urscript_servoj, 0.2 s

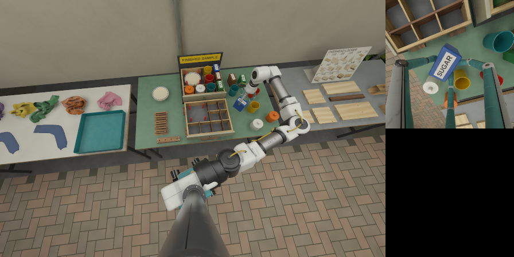R joints 72 94 -70 80 -89 91 -124, 387 -647 191, 0 1 -100, 35 -94 0, 45, tips 0 -42 199, 18 14 197, -17 14 197. Torso joints 383. Base. Camera 42 -39 1082, 32 -15 -93, -44 -90 -1
servoj([1.2516, 1.6461, -1.2206, 1.3968, -1.5477, 1.5798, -2.1727])
rq_move(189)
set_thumb([0.000, -0.042, 0.199])
set_index([0.018, 0.014, 0.197])
set_middle([-0.017, 0.014, 0.197])
set_torso([0.383])
set_base([0.000, 0.000, 0.0000])

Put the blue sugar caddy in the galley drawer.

servoj([1.3049, 1.5240, -1.1328, 1.3807, -1.6094, 1.7174, -1.7454])
rq_move(211)
set_thumb([0.000, -0.004, 0.191])
set_index([0.014, -0.013, 0.191])
set_middle([-0.014, -0.012, 0.192])
set_base([0.000, 0.000, -0.0003])
